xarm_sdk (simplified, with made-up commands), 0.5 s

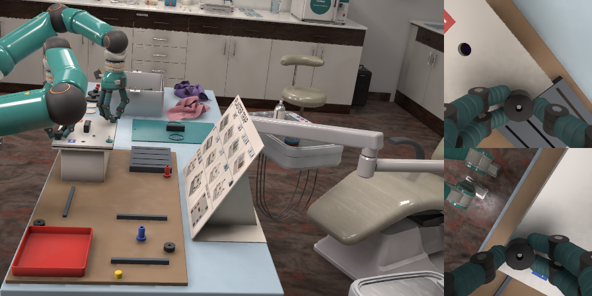R 330 49 153, -1 0 -100, 82 57 0, 18, tips 0 -18 146, 12 16 146, -12 17 147. L 473 219 153, -1 0 -100, 68 73 0, 18, tips 0 20 145, 12 -15 146, -12 -13 147. Base. Camera 571 -1431 720, 14 92 -37, 99 -11 10
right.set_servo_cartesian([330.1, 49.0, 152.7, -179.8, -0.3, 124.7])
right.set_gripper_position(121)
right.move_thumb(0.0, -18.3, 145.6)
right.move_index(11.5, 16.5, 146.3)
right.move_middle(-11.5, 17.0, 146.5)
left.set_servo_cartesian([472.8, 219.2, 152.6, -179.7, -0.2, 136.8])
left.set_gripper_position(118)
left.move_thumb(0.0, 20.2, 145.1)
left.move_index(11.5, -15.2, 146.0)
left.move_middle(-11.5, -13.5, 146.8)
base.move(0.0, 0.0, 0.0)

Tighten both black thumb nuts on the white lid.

right.set_servo_cartesian([330.8, 50.5, 153.2, -179.8, -0.2, 77.4])
right.set_gripper_position(11)
right.move_thumb(0.0, 11.7, 128.7)
right.move_index(11.5, -5.2, 136.5)
right.move_middle(-11.5, -7.9, 135.4)
left.set_servo_cartesian([473.9, 218.4, 152.1, -179.7, -0.3, 94.2])
left.set_gripper_position(9)
left.move_thumb(0.0, -2.7, 134.6)
left.move_index(11.5, 2.1, 138.9)
left.move_middle(-11.5, 3.8, 138.4)
